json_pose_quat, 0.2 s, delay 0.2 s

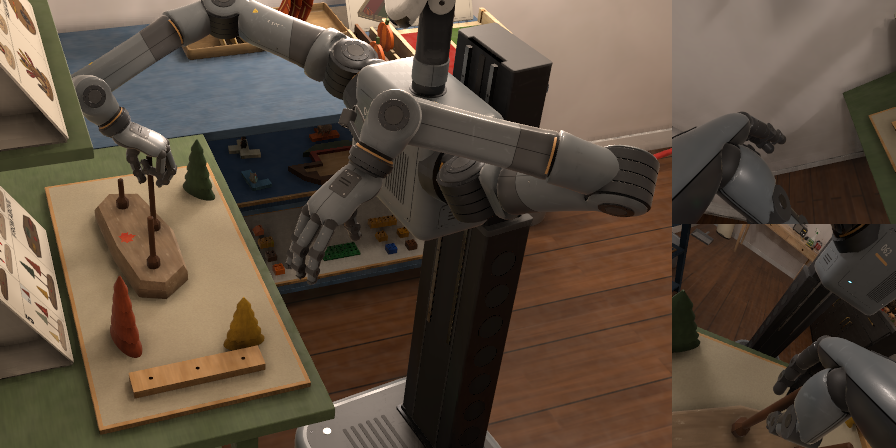R 486 -306 180, 0 0 -100, -89 45 0, 20, tips 17 28 123, 25 64 125, 6 64 124, -13 41 63. L 417 314 417, 0 0 -100, -96 -28 0, 96, tips 17 13 122, 29 -106 123, 6 -107 125, -18 -107 121. Camera 965 1304 1297, -40 -70 -59, -89 46 5
{"right": {"position": [0.486, -0.306, 0.180], "rotation": [0.001, 0.525, -0.851, 0.001], "gripper": 0.020, "thumb": [0.017, 0.028, 0.123], "index": [0.025, 0.064, 0.125], "middle": [0.006, 0.064, 0.124], "ring": [-0.013, 0.041, 0.063]}, "left": {"position": [0.417, 0.314, 0.417], "rotation": [0.002, -0.800, 0.600, 0.001], "gripper": 0.096, "thumb": [0.017, 0.013, 0.122], "index": [0.029, -0.106, 0.123], "middle": [0.006, -0.107, 0.125], "ring": [-0.018, -0.107, 0.121]}}

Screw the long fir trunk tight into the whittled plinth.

{"right": {"position": [0.487, -0.308, 0.181], "rotation": [0.001, 0.841, -0.542, 0.003], "gripper": 0.018, "thumb": [0.017, 0.029, 0.123], "ring": [-0.013, 0.040, 0.067]}, "left": {"position": [0.416, 0.314, 0.417], "rotation": [0.002, -0.800, 0.600, 0.000]}}
